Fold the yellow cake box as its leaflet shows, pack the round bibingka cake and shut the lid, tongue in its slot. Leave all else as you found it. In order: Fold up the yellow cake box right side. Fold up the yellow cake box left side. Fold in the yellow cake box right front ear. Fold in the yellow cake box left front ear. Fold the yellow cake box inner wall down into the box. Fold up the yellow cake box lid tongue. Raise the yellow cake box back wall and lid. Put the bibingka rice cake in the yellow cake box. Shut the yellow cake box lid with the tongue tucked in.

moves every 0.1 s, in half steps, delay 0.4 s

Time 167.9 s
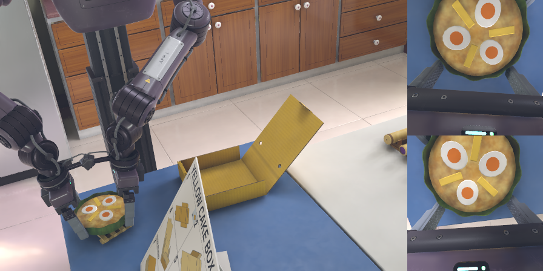C531 R407688466520598506531500405110e339582496 L432688474484599495469500595110e482594537

L503498503500500500497
hold
L500496503500500500497
R500498503500500500497 L501498504
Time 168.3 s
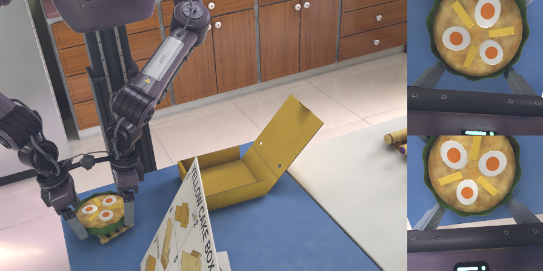C531 R407688466520598506531500405107e339582496 L432688474484599495469500595104e482594537

L501498504500500500497
R503498503498500501497
R503498503 L498496504500500500497
hold
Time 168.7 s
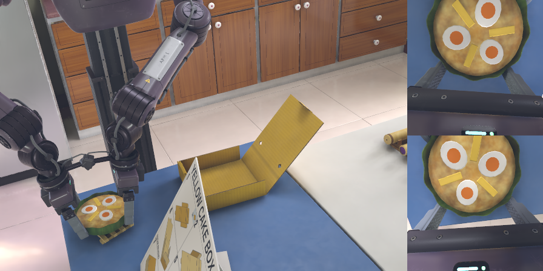C531 R407688466520598507531500405104e339582496 L432688474484599494469500595099e482594537

L497496503500500503497
hold
hold
L497496503500500500497
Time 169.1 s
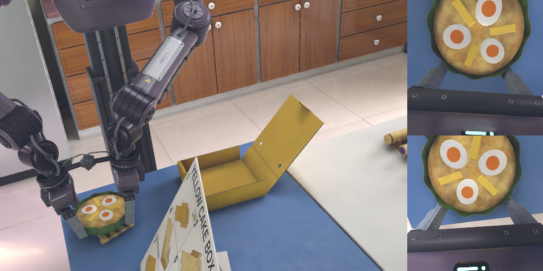C531 R407688466519598506531500405100e339582496 L433688474484599495469500595094e482594537

hold
hold
hold
L497496503498500501497
